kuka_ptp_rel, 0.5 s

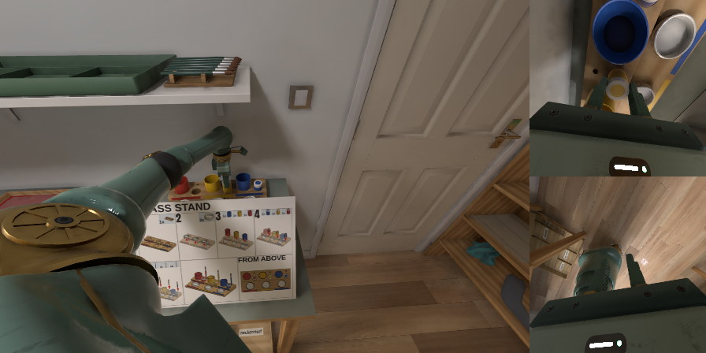R joints 40 59 -49 127 102 -119 97, 361 -271 142, 5 0 -100, 0 -100 0, 30. L joints 57 52 -46 39 95 -96 -30, 486 598 83, 0 1 -100, -64 -77 0, 37. Torso joints 381. Base. Head 41 39. Camera 116 57 629, 58 51 -63, 66 -75 0

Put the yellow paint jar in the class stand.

L: PTP_REL {A1 0.14, A2 -1.18, A3 -0.05, A4 -2.39, A5 -0.94, A6 1.47, A7 -1.77}
L: GRIP(31.1)
